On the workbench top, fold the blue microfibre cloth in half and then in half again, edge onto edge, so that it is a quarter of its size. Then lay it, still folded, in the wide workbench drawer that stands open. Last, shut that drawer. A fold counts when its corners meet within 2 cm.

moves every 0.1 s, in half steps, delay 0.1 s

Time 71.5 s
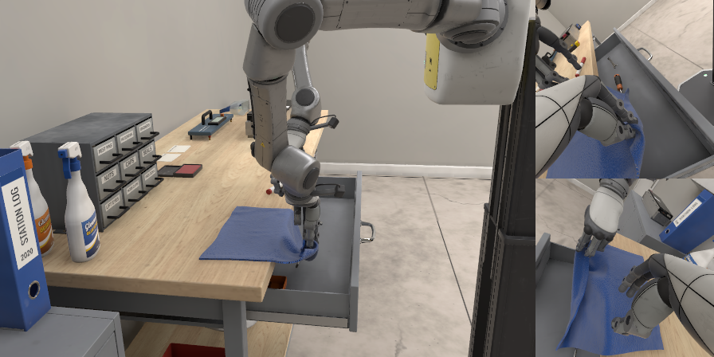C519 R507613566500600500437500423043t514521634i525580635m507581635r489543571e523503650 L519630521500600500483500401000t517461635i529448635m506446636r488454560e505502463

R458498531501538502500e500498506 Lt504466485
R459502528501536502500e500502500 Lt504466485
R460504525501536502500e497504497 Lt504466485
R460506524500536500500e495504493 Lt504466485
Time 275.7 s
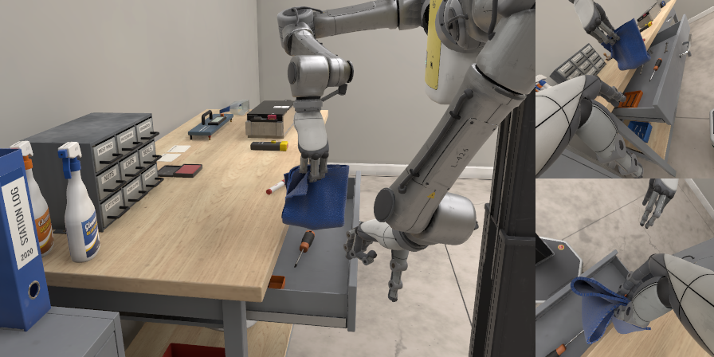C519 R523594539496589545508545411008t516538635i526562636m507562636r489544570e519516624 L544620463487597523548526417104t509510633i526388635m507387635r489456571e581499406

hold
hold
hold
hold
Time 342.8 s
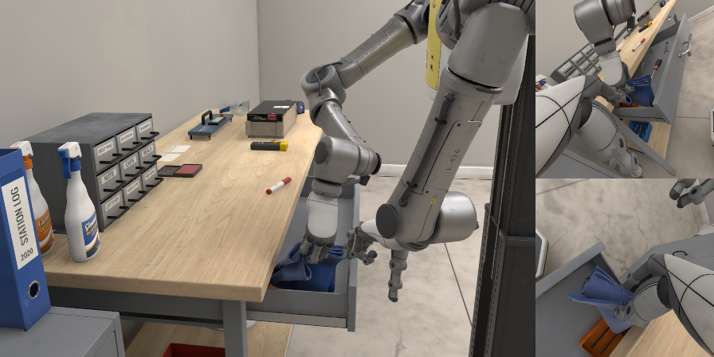C519 R519634514472584547494547412008t516537635i526562636m507562635r489544570e535554596 L544620463487597522549526416104t509510633i525389635m507388635r489456571e570496409

hold
hold
hold
hold
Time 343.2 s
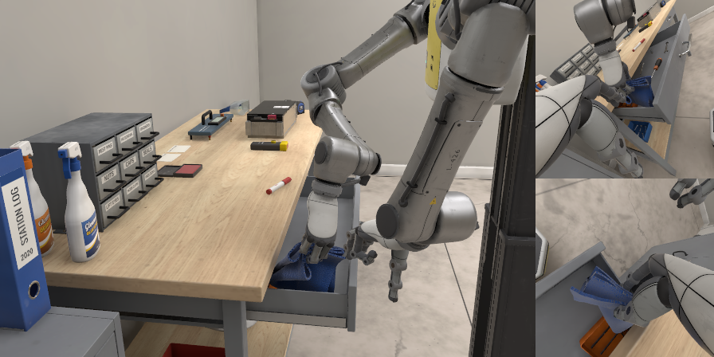C519 R519634514472584547494547412008t516537635i526562636m507562635r489544570e535554596 L544620463487597522549526417104t509510633i525389635m507388635r489456571e570496409

hold
hold
hold
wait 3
R503506501499490492500
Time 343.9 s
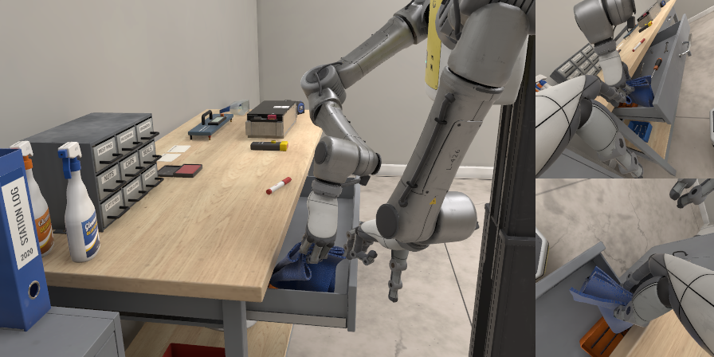C519 R519634514472584547494547412008t516537635i526562636m507562635r489544570e535554596 L544620463487597522549526417104t509510633i525389635m507388635r489456571e570496409

R503514501501480485500
R504524505502476478500
R505528507502476476500
R506532517500486477500e510516498
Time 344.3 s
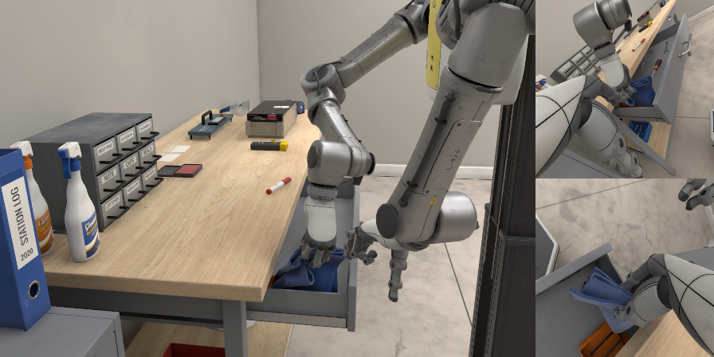C519 R520639514476586544512548413008t516537635i526562636m507562635r489544570e535553595 L544620463487597522549526416104t509510633i525389635m507388635r489456571e570496409

R507534530499496481500e518534513
R509528541498504484500e514534533
R510520550494508489500e505524547
R509516554491510493500
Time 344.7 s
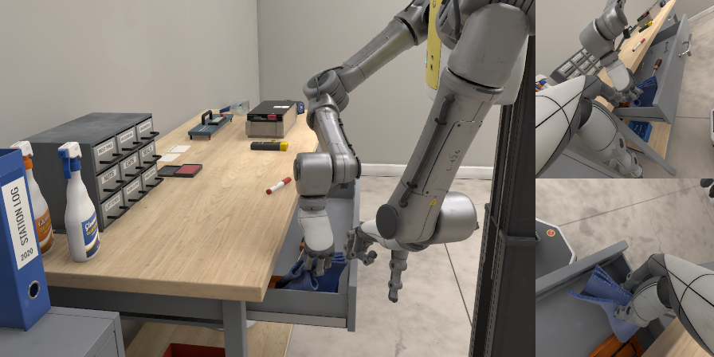C519 R522646521488590542520544412008t516537635i526562636m507562635r489544570e537559603 L544620463487597522549526417104t509510633i525389635m507388635r489456571e570496409

R508516555489512493500
R508516555485514495500
R507518553482516496500
R509522552477516496500
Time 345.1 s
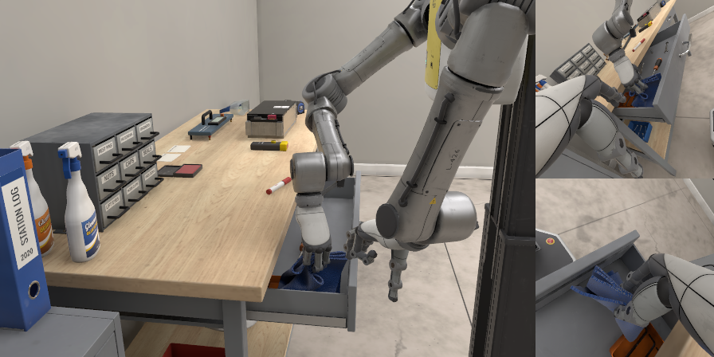C519 R523649531494594535514535407008t516537635i526562636m507562635r489544570e539564619 L544620463487597523549526417104t509510633i525389635m507388635r489456571e570496409

R509526552473516497500
R508528550470518499500
R507528548468518499500
R505528543466516500500
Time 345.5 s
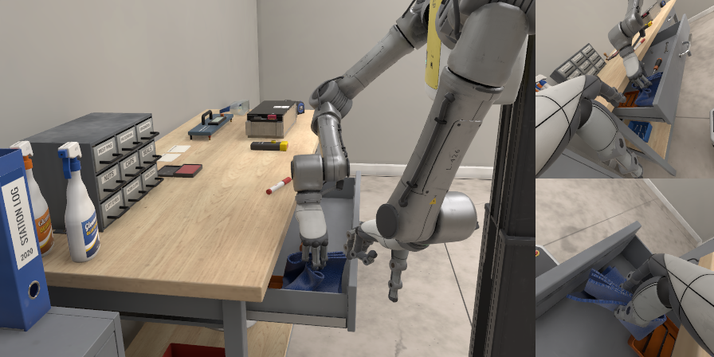C519 R524656542499599513501513401008t516537635i526562636m507562635r489544570e548572638 L544620463487597523548526417104t509510633i525389635m507388635r489456571e570496409

R506530538467514502500
R506528534465514503500
R507528531465512503500
R506524528469510503500
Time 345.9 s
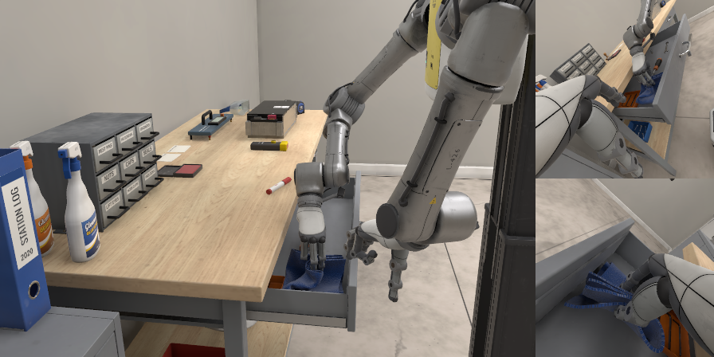C519 R525661547499600491492491401008t516537635i526562636m507562636r489544570e560578650 L544620463487597523548526417104t509510633i525389635m507388635r489456571e569496409

R504520522474508503500
R504516516475508503500
R505512513480506503500
R503506509490504502500
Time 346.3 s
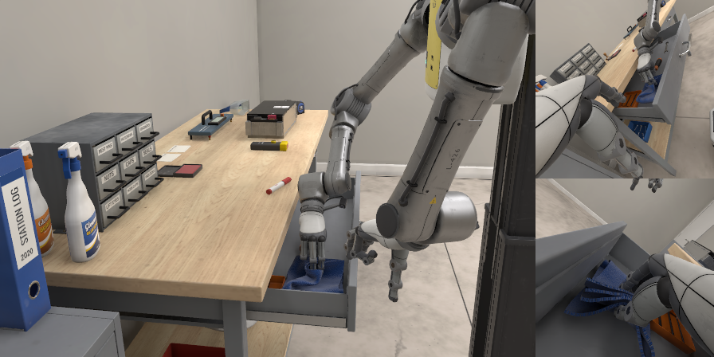C519 R526665550496596472487472405008t516537635i526562636m507563636r489544570e563578655 L544620463487597522548526416104t509510633i525389635m507388635r489456571e569496409

R502502506
hold
hold
hold
hold
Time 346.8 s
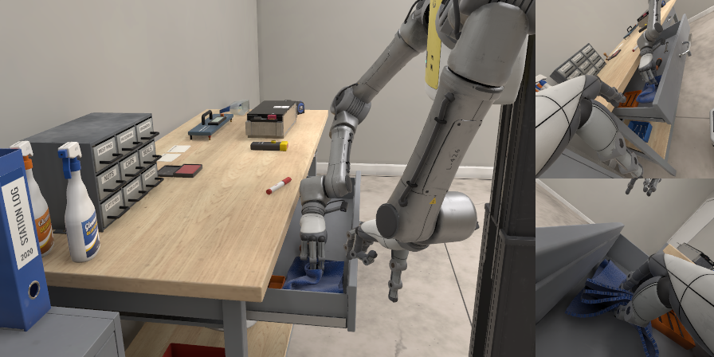C519 R526666551495595470486469406009t516537635i526562636m507563636r489544570e562578655 L544620463487597522549526417104t509510633i525389635m507388635r489456571e569496409

R503500503
R503502503504500500500t499497500i500504500m500504500
R504502505506500500500t498486499i500515500m500515500r500499501
R504498505508500499500t497480499i499518500m499519500
R502498506510500498500t497482499i499518499m499520499
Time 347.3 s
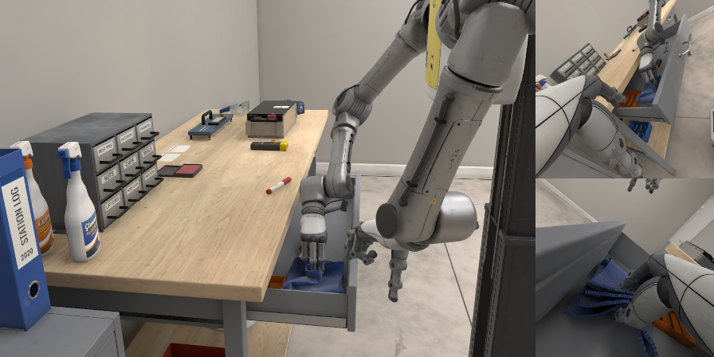C519 R526666552496596474486473405032t515526635i526574636m507575636r489543571e564579655 L544620463487597522549526417104t509510633i525389635m507388635r489456571e569496409

R502498506510500498500i499511499m499514499
R502498506508500499500
R502498506508500499500m500501500
R502498506508500499500m500498501
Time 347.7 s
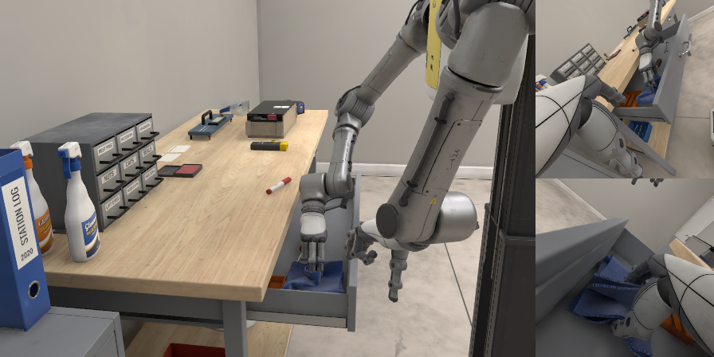C519 R526666553497598480486480403054t513516634i525585635m506588635r489543571e566580655 L544620463487597522549526417104t509510633i525389635m507388635r489456571e569496409

R505498507
R505498507504500500500
R503500507506500500500
R502498506
